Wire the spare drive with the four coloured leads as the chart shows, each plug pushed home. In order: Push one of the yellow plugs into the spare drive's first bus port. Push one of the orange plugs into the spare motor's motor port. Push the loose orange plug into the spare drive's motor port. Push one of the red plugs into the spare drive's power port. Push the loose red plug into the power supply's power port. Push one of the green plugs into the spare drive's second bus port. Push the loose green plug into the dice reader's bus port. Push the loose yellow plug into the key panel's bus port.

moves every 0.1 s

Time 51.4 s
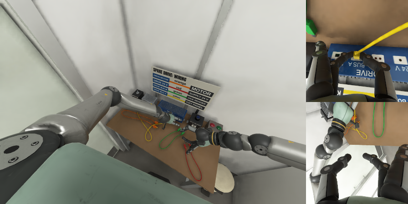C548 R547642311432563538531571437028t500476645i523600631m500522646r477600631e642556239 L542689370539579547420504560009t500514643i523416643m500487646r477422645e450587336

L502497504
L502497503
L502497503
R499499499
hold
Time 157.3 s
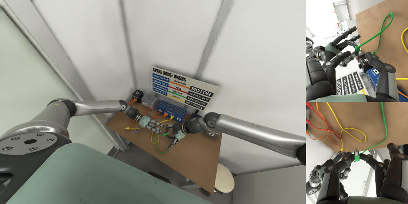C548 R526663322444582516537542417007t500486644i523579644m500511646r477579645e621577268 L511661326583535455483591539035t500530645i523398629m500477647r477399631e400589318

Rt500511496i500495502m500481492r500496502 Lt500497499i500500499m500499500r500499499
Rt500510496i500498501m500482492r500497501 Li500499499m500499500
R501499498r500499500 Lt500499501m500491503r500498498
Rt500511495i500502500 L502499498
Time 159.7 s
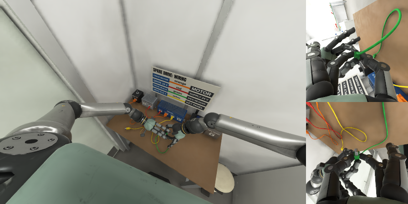C548 R525663322444581517537542417008t500486644i523577646m500512646r477576646e622577267 L519664322582538456482589543009t500515644i523410639m500488646r477409639e405592318

Rt500514494i500501499m500478489r500501499 Li500507504r500502501
Rt500517492m500474486 Li500507504
Rt500509497m500486494r500501500 Li500507504
R502498499t500499500i500500501m500500501r500500501 L500497500
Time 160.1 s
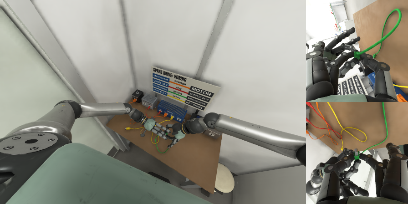C548 R525663322444581517537542417008t500486644i523578645m500512646r477577645e622577267 L519664322582538456482589543009t500515644i523418643m500488646r477415643e405592318

Rm500501500r500499501 L499496500
Rt500499500i500499501
R502498498m500501499r500499500
R504495497t500499500m500502500 L498498500
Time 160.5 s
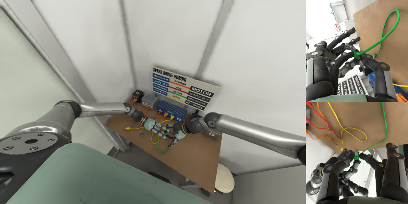C548 R526662322444581517537542417012t500483645i523577646m500513647r477576646e622577267 L519663322582538456482589543009t500515644i523421645m500488646r477416643e405592318

R507490496t500496499i500502499m500505500r500502499 L495497502
R510484494t500492499i500511494m500508500r500513493 L492495505
R520477491t500492499i500513493m500507500r500517491 L496499509502499502500
R533470488t500495500i500518488m500505500r500517490 L506507514505497505500
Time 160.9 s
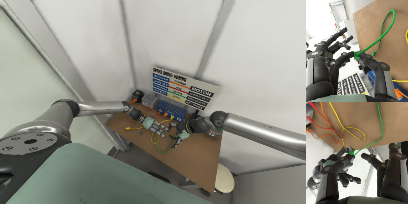C548 R532655319444581517537542417025t500477644i523585642m500519647r477586641e627572263 L517663325582539457481588544009t500515644i523421645m500488646r477416643e404591319

R543467484t500499501i500513490r500513491 L516512516510493508500
R548467482i500508493r500510492 L523514515515490513500
R545473482r500508494 L525514513518488516500e512501507
R542477484t500501500 L526514513520486518500e518503509
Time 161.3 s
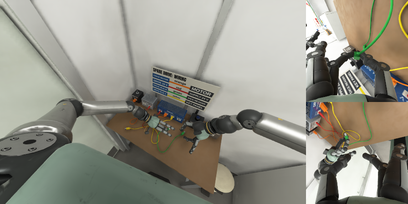C548 R551642313444581517537542417029t500475645i523594636m500522647r477600631e638563246 L525669333577560478460573556009t500514644i523421645m500488646r477416643e407592321

R534483488 L525515513521485519500
R523489492 L525516513521486519500
R513494495 L524516514521486519500
R505498498 L524517514520486518500
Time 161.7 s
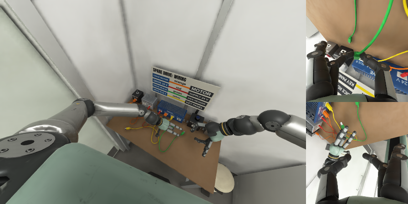C548 R562637309444581517537542417028t500476645i523594636m500522647r477602629e642558237 L536677340558580514431539562009t500514644i523421645m500488646r477416643e421596325

L524518515520486517500
L523518516518487516500
L521517516514490513500
L518516518510494509500e546505499
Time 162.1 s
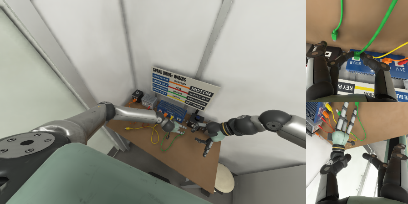C548 R562637309444581517537542417028t500476645i523594636m500522647r477602629e642558236 L545684347536583542417509554009t500514644i523421645m500488646r477416643e444603325

L514513518506496505500
L510507514
L506503509
L503500506
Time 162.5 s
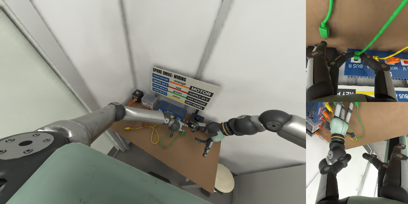C548 R562637309444581517537542417028t500476645i523594636m500522647r477602629e641558236 L551689355528582550414499550009t500514644i523421645m500488646r477416643e453603324

L501500502
hold
hold
hold
hold
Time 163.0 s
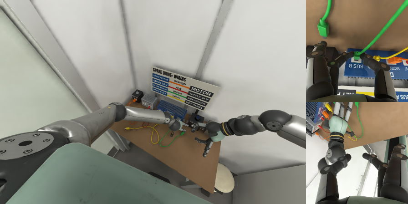C548 R562637309444581517537542417028t500476645i523594636m500522647r477602629e642558236 L552689356528582549414500550009t500514644i523421645m500488646r477416643e454603325

hold
R497499500 L497499500
hold
hold
hold
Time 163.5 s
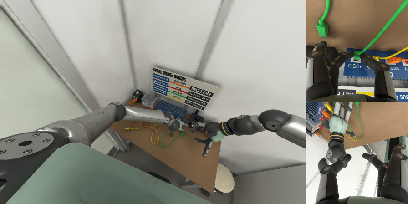C548 R562637309444581517537542417028t500476645i523594636m500522647r477602629e642558237 L551689356529582549414500551009t500514644i523421645m500488646r477416643e454603325

L499499500500501500500
L500500502501502499500
L501501504502503498500
L501500503501503498500
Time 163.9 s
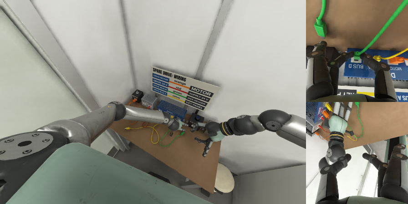C548 R562637309444581517537542417028t500476645i523594636m500522647r477602629e641558237 L552690357531581550415500553009t500514644i523421645m500488646r477416643e454603325

L501499503
L501499503
L502499503
L502499503500501500500
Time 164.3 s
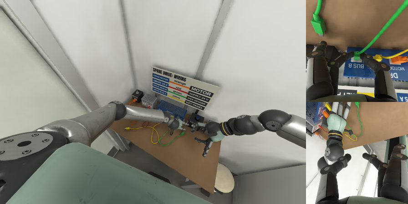C548 R562637309444581517537542417028t500476645i523594636m500522647r477602629e642558237 L553690358532581549416501554009t500514644i523421645m500488646r477416643e454602326

L501499504500502500500
R498500500 L501499505500503499500
L502499506500504499500
L503498506500504500500
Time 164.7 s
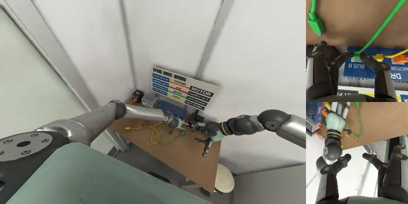C548 R562637309444581517537542417028t500476645i523594636m500522647r477602629e642559237 L554690360535581547418501558009t500514644i523421645m500488646r477416643e454601326

L504497507
L505496508
L506496509
L507496511
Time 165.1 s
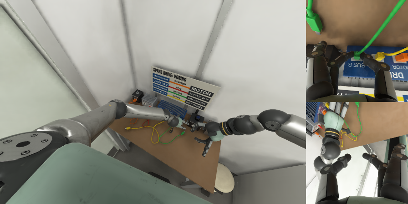C548 R562637310444581517537542417028t500476645i523594636m500522647r477602629e642559238 L555690362535581547420501559009t500514644i523421645m500488646r477416643e456601327

hold
hold
L503497506
L502497504
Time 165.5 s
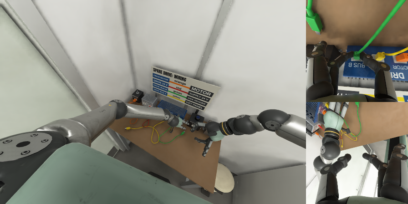C548 R562637310444581517537542417028t500476645i523594636m500522647r477602629e642559238 L555690362535581546420501559009t500514643i523421645m500487646r477416643e456601327

L501498502
hold
hold
L500498500
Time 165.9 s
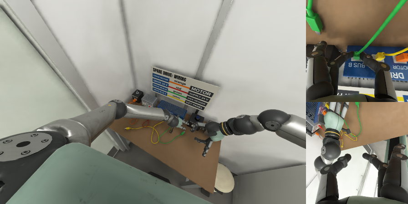C548 R562637309444581517537542417028t500476645i523594636m500522647r477602629e642559237 L554690361535581547419501559009t500514643i523421645m500487646r477416643e455601327

L499499499
L499499499
hold
hold
L500499499t500487495m500522490r500497499
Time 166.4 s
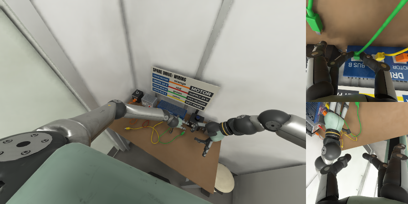C548 R561637309444581517537542417028t500476645i523594636m500522647r477602629e641559237 L554690361535581547419501559009t500514643i523421645m500487646r477416643e454601326

L501499500t500500499m500501500r500499500
Lt500501500m500499500
L500498500r500502501
L499496499t500500499r500501500
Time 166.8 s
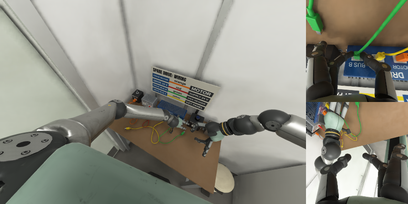C548 R561637309444581517537542417028t500476645i523594636m500522647r477602629e642559237 L554689361535581547419501559014t500516644i523421645m500485647r477416643e455601326

L497493497t500501500i500498499m500499500r500499500
L493487493t500505500i500495497m500494500r500495497
L489481489t500503500i500490494m500496499r500491495e487494505
L484478486t500506501i500489493m500494500r500491494e482493505
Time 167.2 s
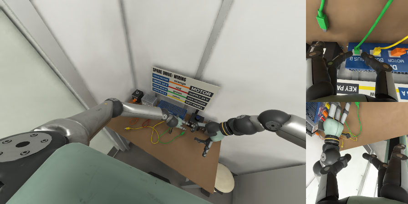C548 R561637309444581517537542417028t500476645i523594636m500522647r477602629e641559237 L551683357535581547419501559021t500520644i523415641m500481646r477410639e450599328

L480478485t500505501i500487492m500495500r500491493e477494504
L477479485497502497500i500488491r500492493
L477480485492504494500i500490493m500498500
L477480484486507490500i500493494r500494495
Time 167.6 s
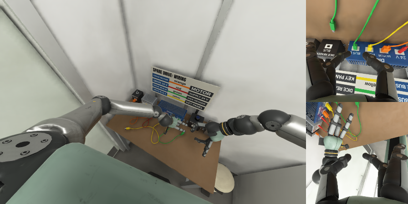C548 R561637309444581517537542417028t500476645i523594636m500522647r477602629e641559237 L542674350543582538422511562029t500524645i523400632m500477647r477406636e437596329

R499500500t500501500i500509493m500499500 L477480482482510486500r500495496
R499505505499499497500i500506495 L477481482480511484500t500501500
R500513510499498495500e493500523 L477482482478511483500i500498498r500495496
R500523518498497491500t500501500i500504496e487502536 L477483483477512482500i500498498
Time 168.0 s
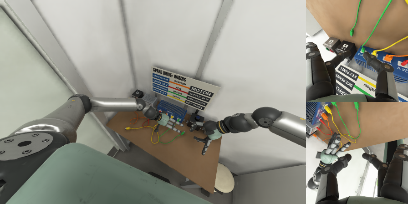C548 R562641312448584514541539417027t500477645i523598634m500521647r477602629e640559242 L533666342565576506439547564030t500524645i523402633m500477647r477403634e416591326

R500532524497497488500e481505545 L478484483478512482500r500496497
R500538527497496486500 L477484483477512482500r500496496
R501539527497496486500 L478484483478512483500i500498498
R501540526497496486500 L480485484480511484500r500496496
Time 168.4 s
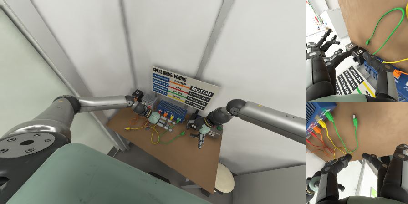C549 R563658324465593507552525419026t500477645i523597634m500521647r477602629e631562261 L524658334580553472466578552030t500525645i523404634m500477647r477401633e405588321

R501540525497496485500 L483487486483509486500r500498498
R501540524497496485500i500504496 L487490488487507489500
R502539523497496485500 L492493492491505493500
R502536519498497486500 L496497495
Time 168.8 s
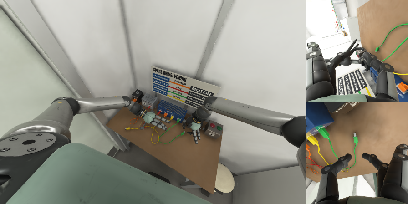C548 R564674334483599500560511421026t500477645i523597634m500521647r477602629e613567280 L519654330583537457481590540030t500525645i523404635m500477647r477402633e404589320

R501531515498497489500 Lr500498498
R501523508499498492500i500504497
R501514503500499494500
R501507500
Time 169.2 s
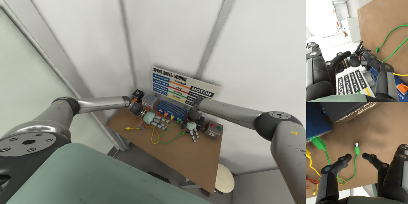C549 R565685339497600498564500423026t500477645i523599633m500521647r477602629e600572287 L519654329582536456482590539030t500525645i523404635m500477647r477404635e404589320

Ri500504496
hold
Ri500504497
hold
hold
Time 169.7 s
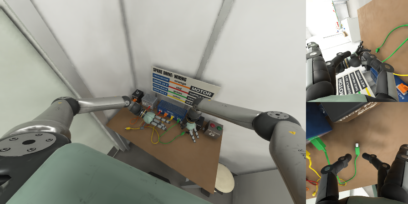C549 R565686339497600498564500423026t500477645i523601630m500521647r477602629e599573288 L519654329582536456482590539030t500525645i523404635m500477647r477404635e404589320

R502499498 L502499498
R503499498
L502499498
hold
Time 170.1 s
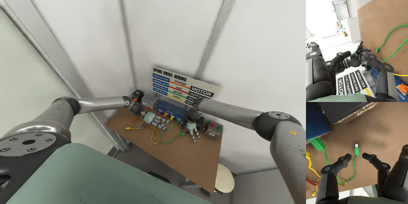C549 R565686339497600498564500423026t500477645i523603629m500521647r477602629e600573287 L519654329582536456482590539030t500525645i523404635m500477647r477404635e404589320

hold
hold
R500511498
R499522498
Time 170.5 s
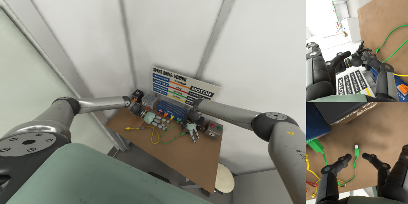C548 R565689339497600498564500423026t500477645i523603629m500521647r477602629e599574288 L519654329582536456482590539030t500525645i523404635m500477647r477404635e404589320

R499523498
R500517499t500502500m500498500
R500511498t500505500m500495500
R499506498m500495500
